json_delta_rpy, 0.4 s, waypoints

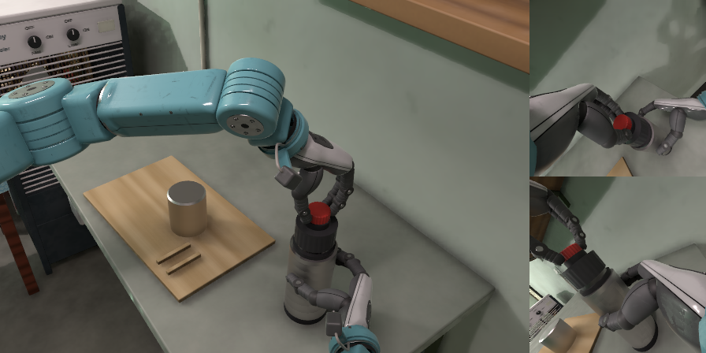R 622 47 104, 2 98 -17, 100 -2 1, 64, tips 15 8 124, 21 88 126, 5 88 125. L 623 51 220, 1 0 -100, -98 19 -1, 27, tips 16 -25 124, 20 -67 125, 4 -67 125. Camera 217 -274 673, 54 58 -61, 75 -65 4

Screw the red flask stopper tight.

{"right": {"position": {"x": -0.4, "y": 0.4, "z": -0.1}, "rotation": {"roll": -0.1, "pitch": 0.6, "yaw": 1.1}, "grip": 0.52, "thumb": {"thumb_x": 1.2, "thumb_y": 38.0, "thumb_z": -8.0}, "index": {"index_x": -0.6, "index_y": -24.0, "index_z": -2.7}, "middle": {"middle_x": 0.0, "middle_y": -13.9, "middle_z": -1.7}}, "left": {"position": {"x": -0.1, "y": 0.3, "z": -0.2}, "rotation": {"roll": -0.1, "pitch": 0.1, "yaw": -0.5}, "grip": 0.33, "thumb": {"thumb_x": 0.1, "thumb_y": 3.3, "thumb_z": 0.0}, "index": {"index_x": 0.3, "index_y": -3.4, "index_z": 0.1}, "middle": {"middle_x": 0.1, "middle_y": -2.7, "middle_z": 0.0}}}
